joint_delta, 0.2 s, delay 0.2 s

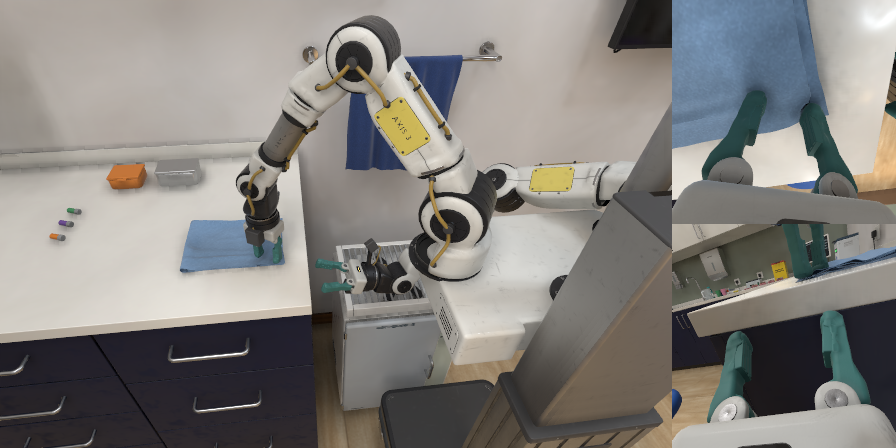R joints -35 109 46 65 -79 -64 170, 200 384 864, -10 96 27, 99 10 1, 60. L joints 57 32 -7 116 6 32 -98, 230 507 917, 0 0 -100, -51 -86 0, 30. Torso joints 699. Camera -406 436 1523, 76 -10 -64, -12 -99 1

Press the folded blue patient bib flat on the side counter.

R501499500502500500499500 L502473494509505516513511
